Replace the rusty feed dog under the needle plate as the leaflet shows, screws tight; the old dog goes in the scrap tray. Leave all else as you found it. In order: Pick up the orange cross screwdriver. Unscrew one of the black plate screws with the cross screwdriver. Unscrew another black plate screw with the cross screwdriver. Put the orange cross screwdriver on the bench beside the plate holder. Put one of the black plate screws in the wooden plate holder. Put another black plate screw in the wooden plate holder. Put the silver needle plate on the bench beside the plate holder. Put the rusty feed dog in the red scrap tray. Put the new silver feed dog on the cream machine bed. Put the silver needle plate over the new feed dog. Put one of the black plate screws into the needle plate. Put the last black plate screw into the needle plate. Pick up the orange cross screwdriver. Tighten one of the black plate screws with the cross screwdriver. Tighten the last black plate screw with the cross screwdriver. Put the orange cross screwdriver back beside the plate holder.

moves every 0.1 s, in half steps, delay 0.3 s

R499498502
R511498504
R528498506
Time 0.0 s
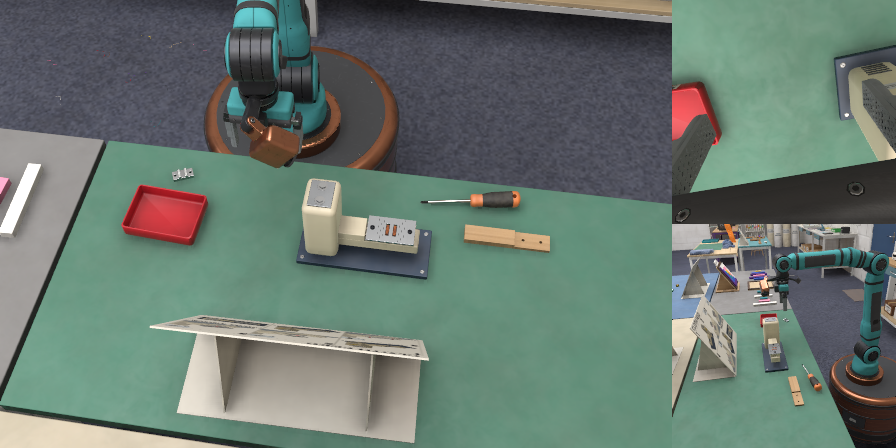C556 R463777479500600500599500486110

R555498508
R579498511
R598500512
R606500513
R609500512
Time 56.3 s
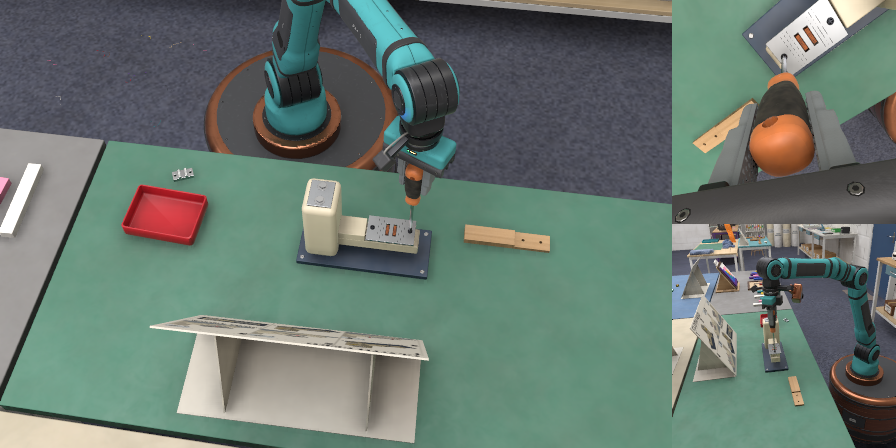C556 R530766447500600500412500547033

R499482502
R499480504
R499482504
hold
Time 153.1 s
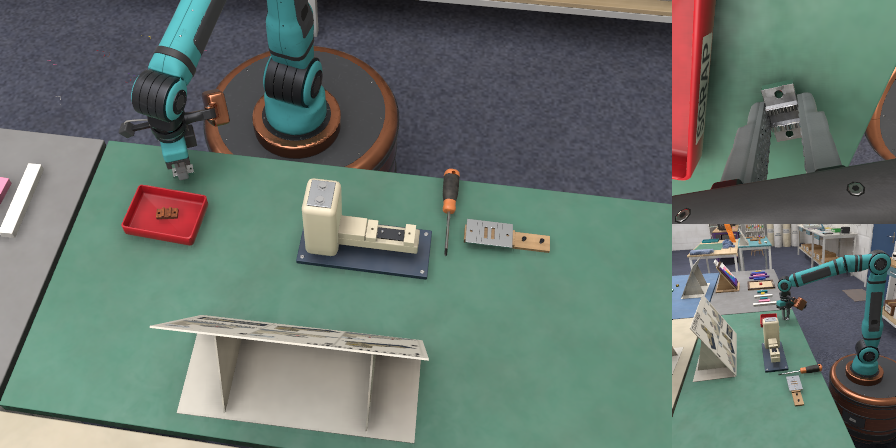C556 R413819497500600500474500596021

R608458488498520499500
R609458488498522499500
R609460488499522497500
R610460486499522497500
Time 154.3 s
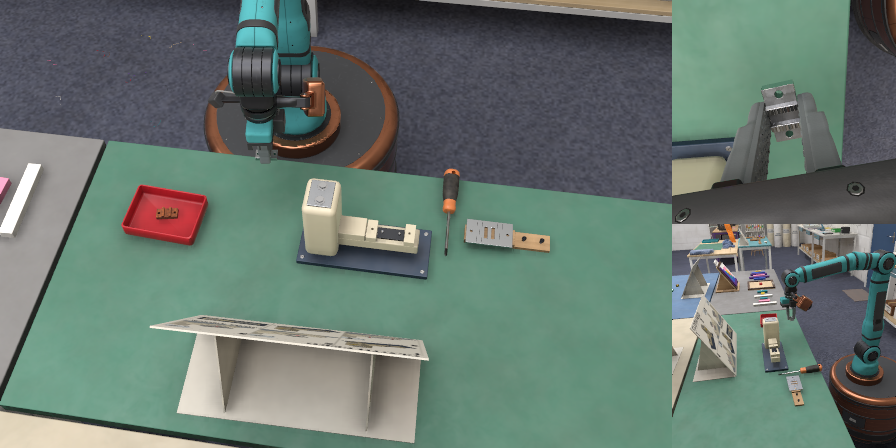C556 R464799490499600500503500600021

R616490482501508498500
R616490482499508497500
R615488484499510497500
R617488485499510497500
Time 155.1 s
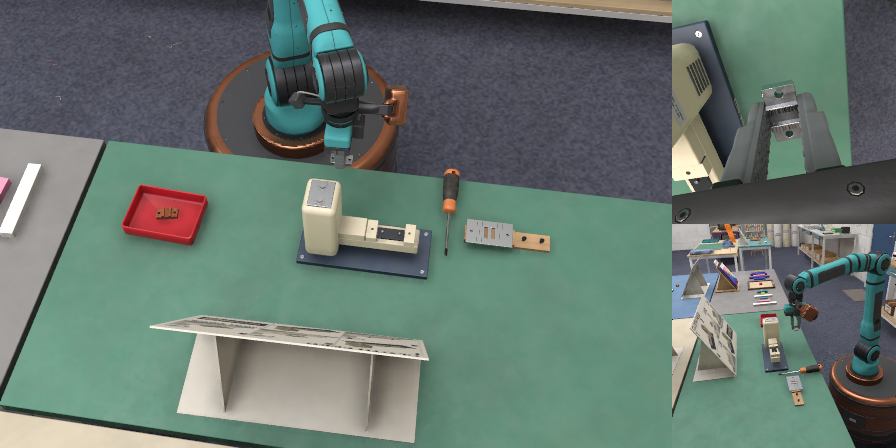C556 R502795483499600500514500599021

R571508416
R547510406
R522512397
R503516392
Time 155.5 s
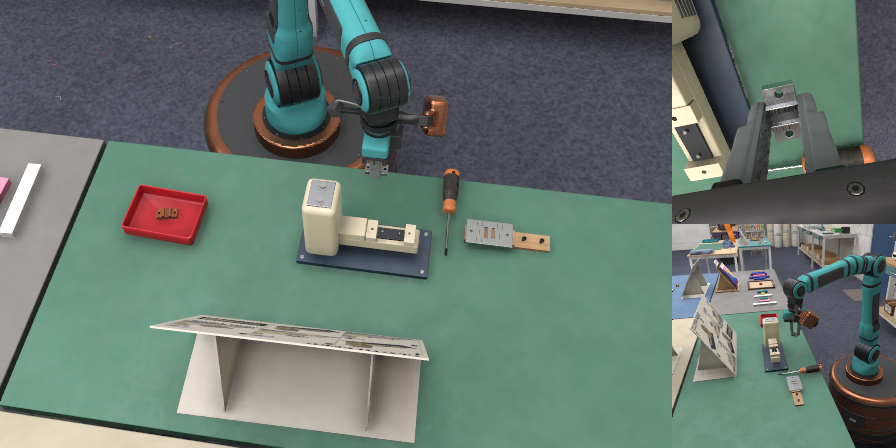C556 R518796474499600500515500599021

R494522397
R493532422
R495540451
R498530478
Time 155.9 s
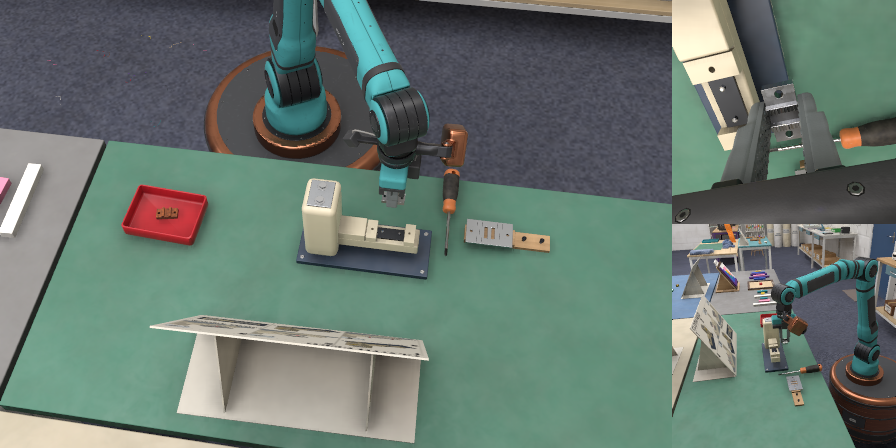C556 R522798459500600500516500599021

R497516492
hold
hold
hold
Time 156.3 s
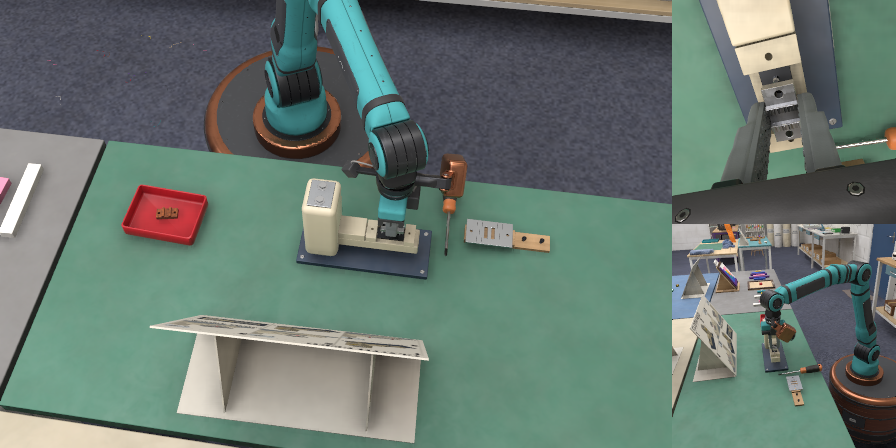C556 R522804449500600500516500599021

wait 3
R497496503
hold
hold
R497500503
R497506503
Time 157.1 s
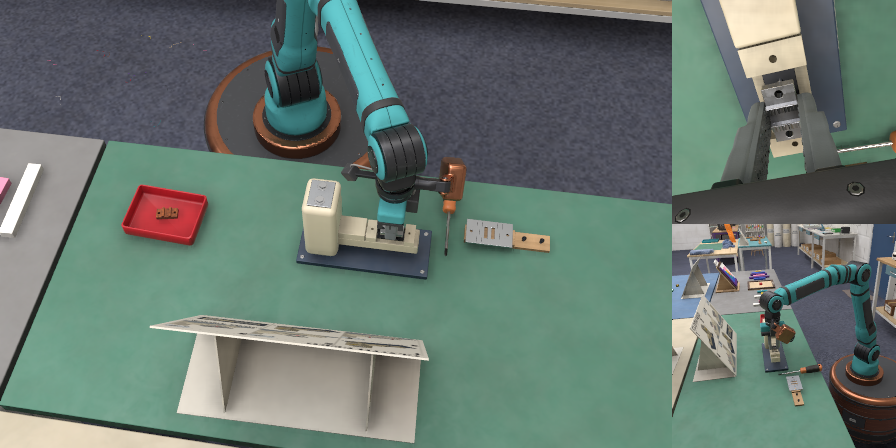C556 R521804448500600500516500599021

hold
R499502504
hold
hold
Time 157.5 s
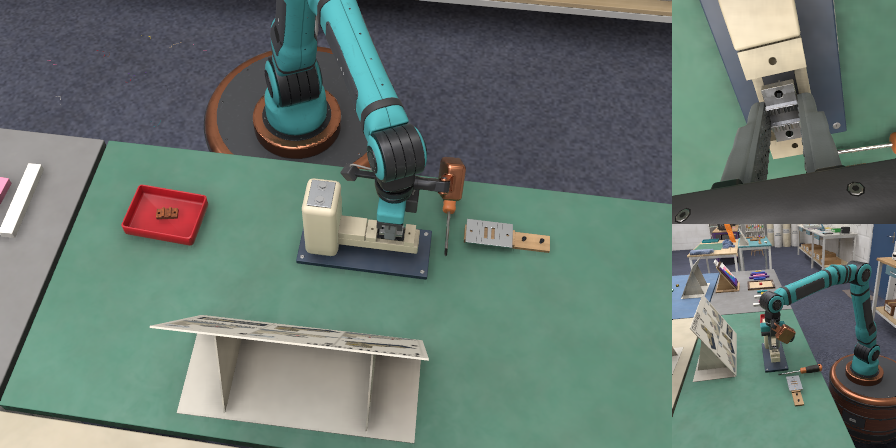C556 R521805448500600500516500599021

hold
R497500501
R497502501
R497506501
R499506504
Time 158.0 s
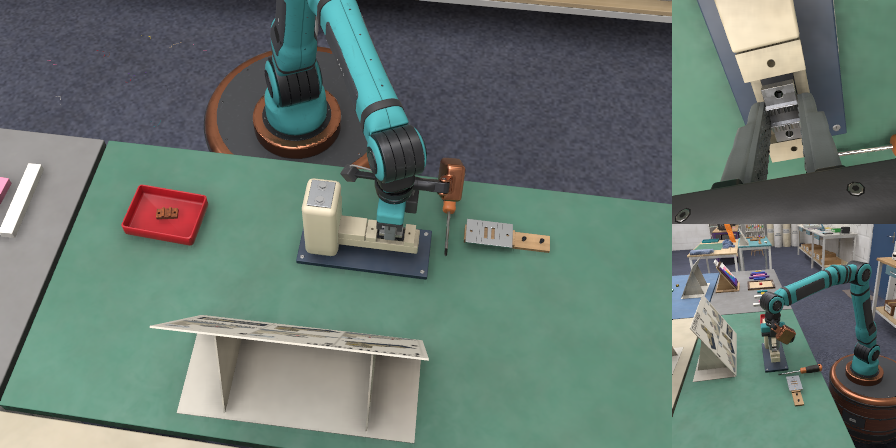C556 R521805449500600500516500599021

R499506504
R499506504
hold
hold
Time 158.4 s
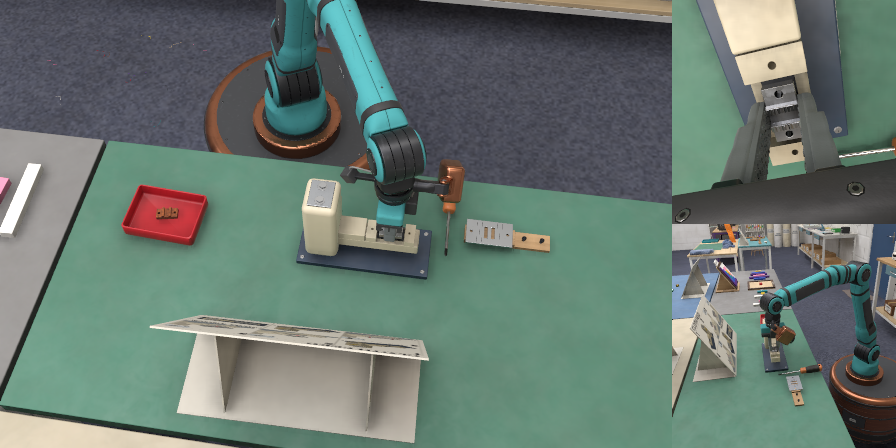C556 R521807448500600500516500599021

R499500502
R499500502500500500514
hold
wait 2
R499494504500500500504
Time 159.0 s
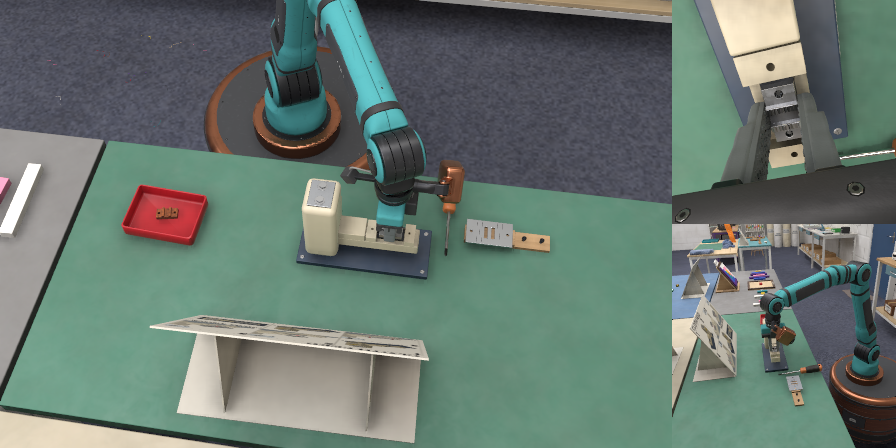C556 R521807449500600500516500599021

R499488504
R497480501500500500507
R497470501
R497464501
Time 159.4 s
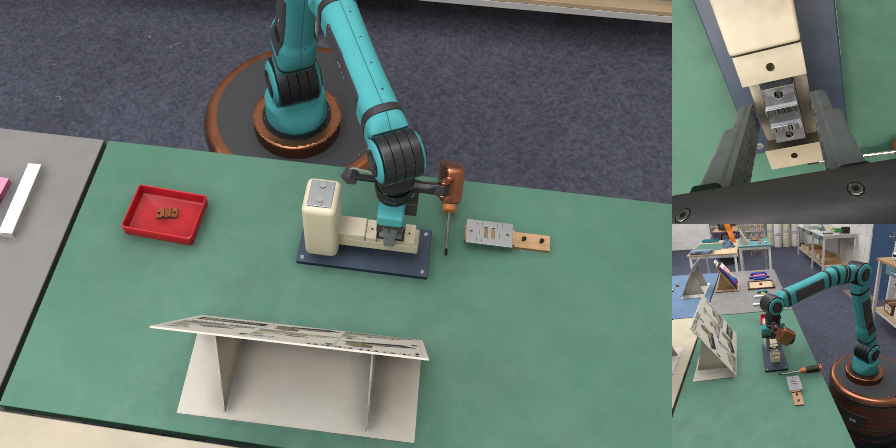C556 R521807449500600500516500599039

R499470502
hold
hold
hold
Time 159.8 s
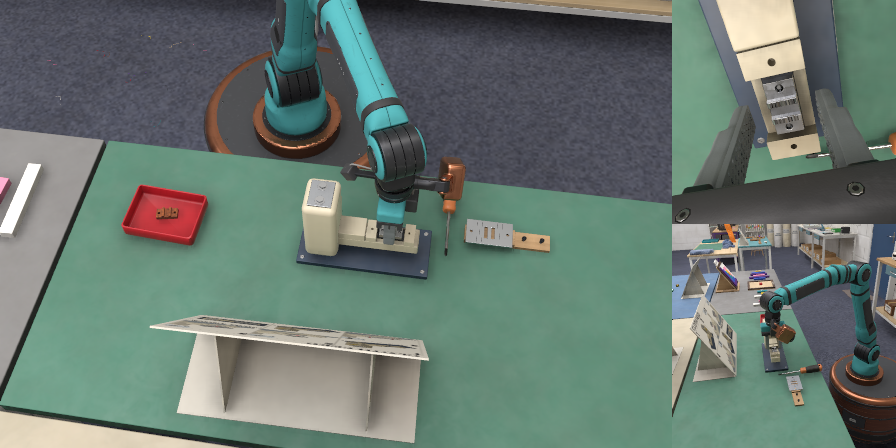C556 R521803449500600500516500599046

R516496502500500500504
R539494504500500500513
R573492504
R598492507500500500507
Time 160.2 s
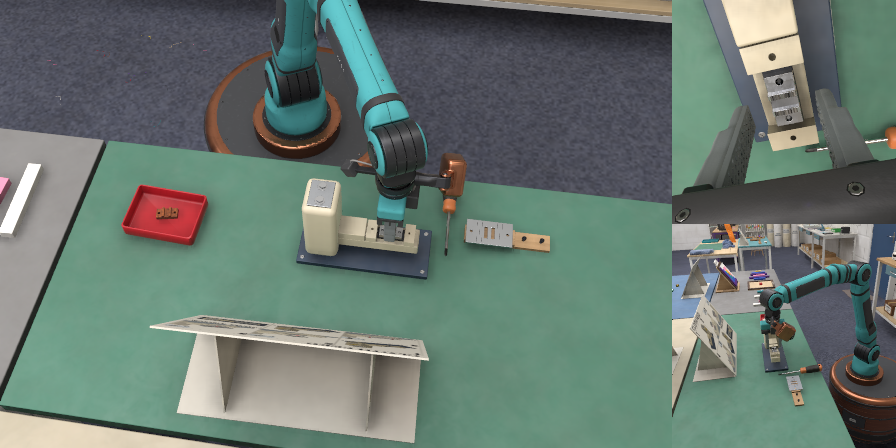C556 R521802449500600500516500599046

R612492509
R616498510
R614512516
R609528523
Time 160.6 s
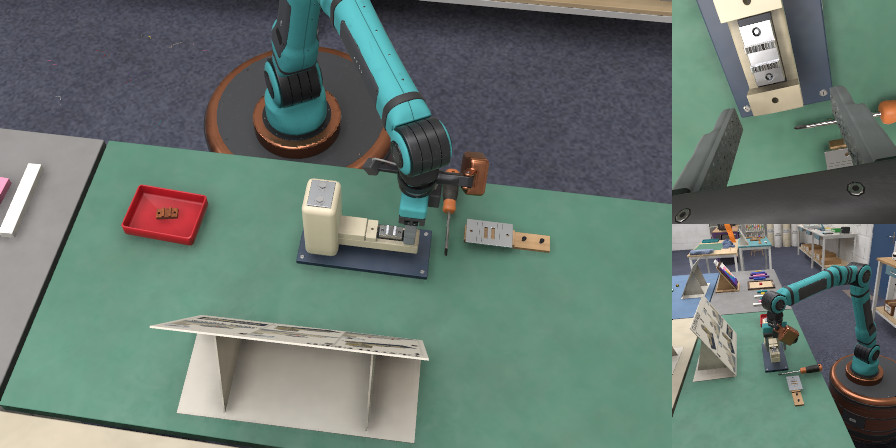C556 R533801449499600500516500599066

R606540530
R606544532501500498504
R600550530
R591554524
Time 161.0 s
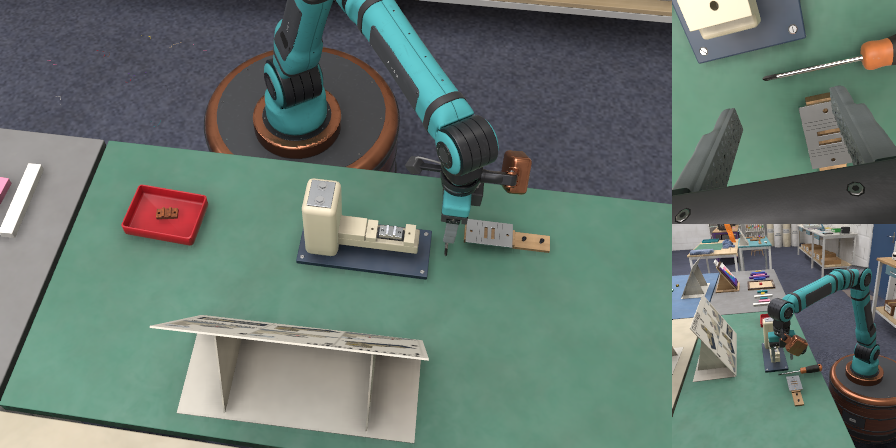C556 R554805452499600500516500599066

R564558516
R538558508
R513548505
R501536503
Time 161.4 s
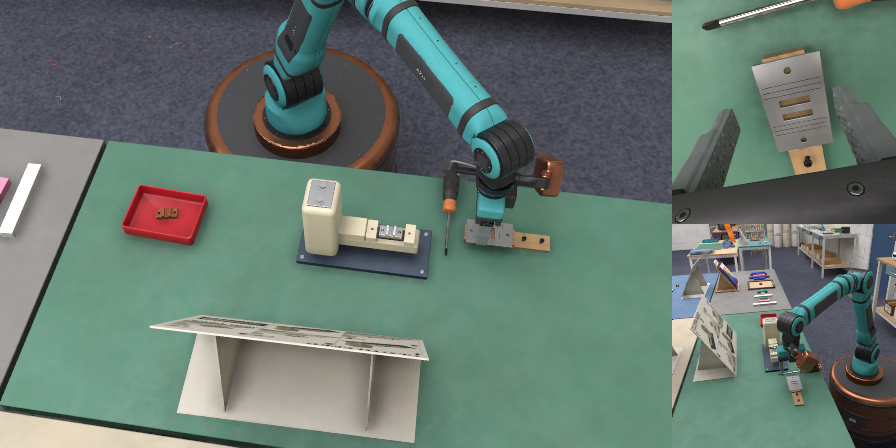C556 R568813455499600501516500599070

R499524502498498499497
R499514502
R499506502
hold
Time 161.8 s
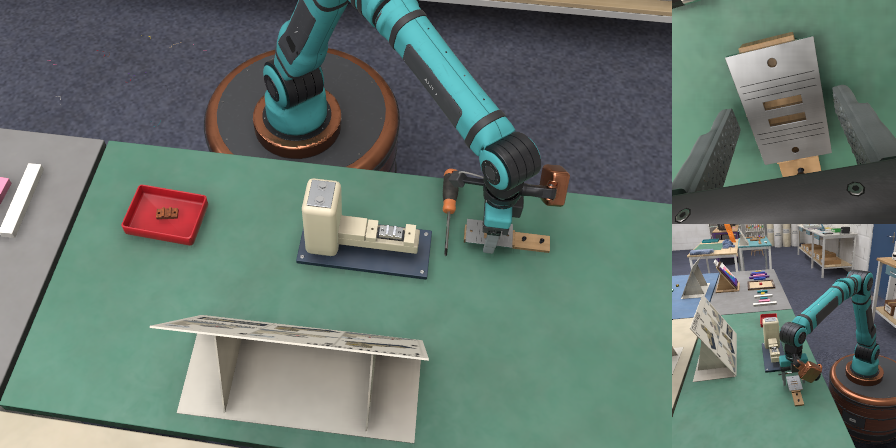C556 R571821456500600500516500599067

hold
R497496501500500500495
hold
R499498502500500500495
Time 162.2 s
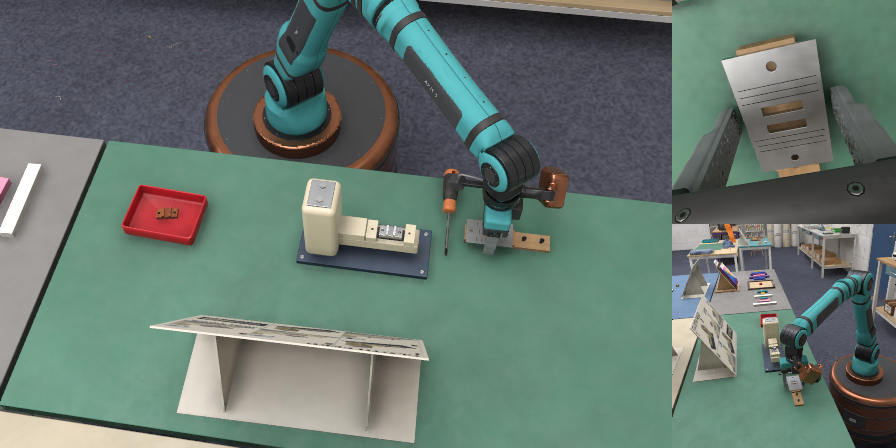C556 R571823456500600500515500599067

R499498502
R499498502500500500495
hold
hold
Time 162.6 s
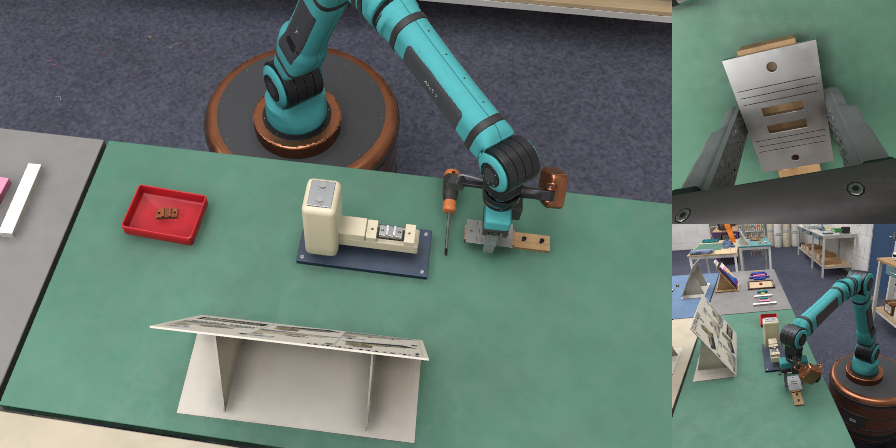C556 R571823456500600500515500599057

hold
R497480501500502500495
R495462502
R483436500
R468422499
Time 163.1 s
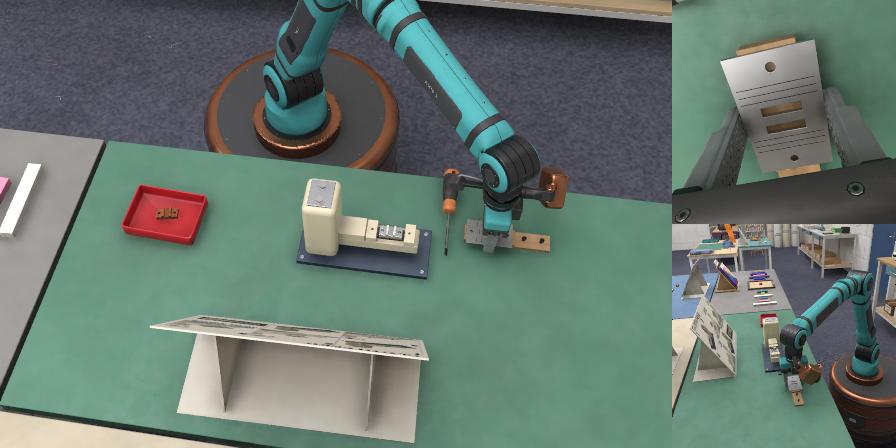C556 R571823456500600500515500599056

R452414497
R442414495
R434426494
R426442491
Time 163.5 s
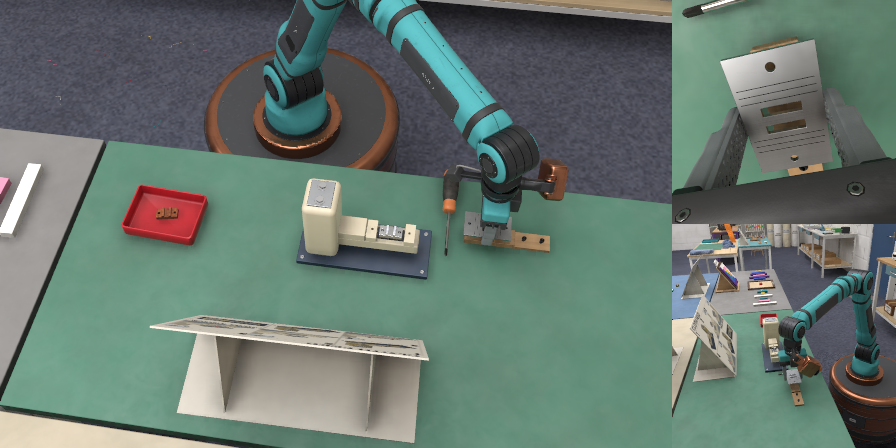C556 R569814455500600500516500599056

R415464487
R407478486
R401490486
R399494485
